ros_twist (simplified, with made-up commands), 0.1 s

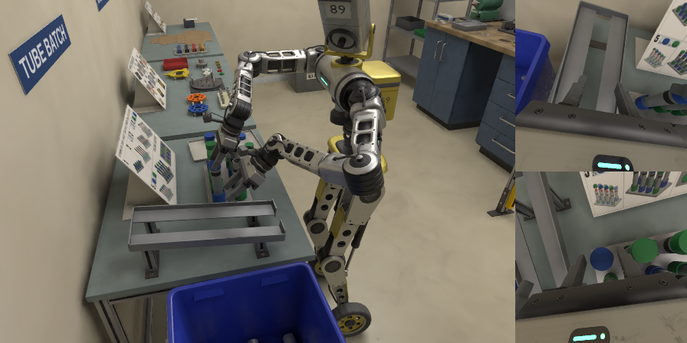R 514 85 1001, 50 4 -86, 7 -100 0, 56. L 476 266 1000, 76 5 -65, 6 -100 0, 53. Base. Camera 482 1165 1665, -9 -83 -55, -99 13 -4

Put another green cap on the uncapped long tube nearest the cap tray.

right_twist: {linear: {x: -0.012, y: -0.061, z: 0.082}, angular: {x: 0.00, y: 0.00, z: 0.00}}
right_gripper: {position: 0.056}
left_twist: {linear: {x: 0.000, y: 0.000, z: 0.000}, angular: {x: 0.00, y: 0.00, z: 0.00}}
left_gripper: {position: 0.053}
cmd_vel: {linear: {x: 0.000, y: 0.000}, angular: {z: 0.00}}
